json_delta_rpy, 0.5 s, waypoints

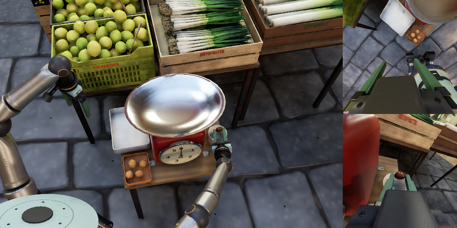R 788 -134 688, 78 49 -38, 59 -78 22, 30. L 396 270 1019, 0 0 -100, 0 -100 0, 80. Camera 42 -389 1983, 45 32 -83, 56 -83 -1

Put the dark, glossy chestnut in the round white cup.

{"right": {"position": {"x": 0.8, "y": 2.4, "z": -9.9}, "rotation": {"roll": 0.2, "pitch": -0.1, "yaw": -0.1}, "grip": 0.01}, "left": {"position": {"x": -0.1, "y": -0.2, "z": 0.0}}}
